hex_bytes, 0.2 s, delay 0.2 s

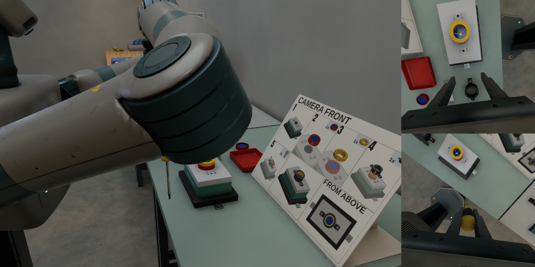R -77 273 613, 0 100 0, 71 0 -71, 29. L -26 414 940, 0 100 0, -96 0 -30, 78. Base. Camera 511, 0 37 93, 100 1 0

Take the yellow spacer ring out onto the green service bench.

800800800800800800D8EA007FF7F0800800800645800800800
